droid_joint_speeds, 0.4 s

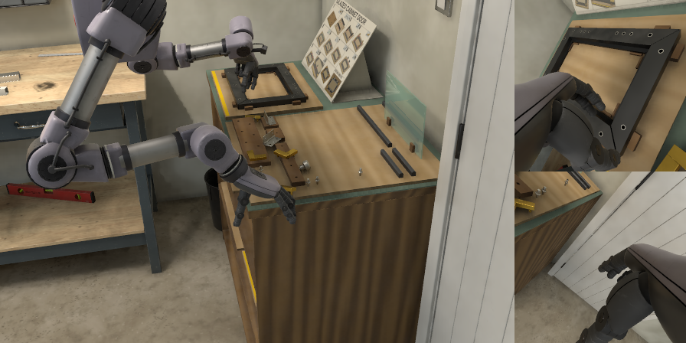R joints -42 14 136 0 -58 8, 257 -318 93, -1 -10 -100, 100 5 -2, 96, tips 15 -12 123, 26 105 124, 5 106 125, -16 106 122, -40 102 103. L joints -9 29 109 5 -95 67, 356 466 85, -21 -15 -97, -44 -87 23, 60, tips 15 -9 124, 24 -84 125, 5 -84 125, -11 -40 66, -27 -37 59. Torso joints 598. Base. Camera 76 -1375 843, 14 85 -51, 98 -18 -4

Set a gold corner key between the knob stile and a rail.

[0.00, 0.00, 0.00, 0.00, 0.00, 0.00, 0.00, 0.000, 0.000, 0.000, 0.000, 0.000, 0.000, 0.000, 0.000, 0.000, 0.000, 0.000, 0.000, 0.000, 0.000, 0.000, -0.24, 0.11, 0.19, 0.25, 0.52, -0.35, 0.38, 0.000, 0.000, 0.000, 0.000, 0.000, 0.000, 0.000, 0.000, 0.000, 0.000, 0.000, 0.000, 0.000, 0.000, 0.000, 0.000, 0.000, 0.000, 0.000]
